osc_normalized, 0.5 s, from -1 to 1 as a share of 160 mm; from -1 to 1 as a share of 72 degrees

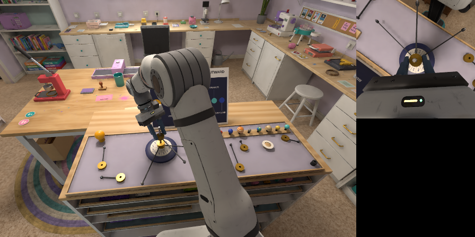R 505 163 114, -39 -31 -86, -62 78 0, 35. Base. Camera 7 141 658, 73 -8 -67, -11 -99 0

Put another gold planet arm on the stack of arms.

[-0.004, 0.005, -0.188, 0.000, 0.000, 0.000, 0.54, 0.000, 0.000, 0.000]
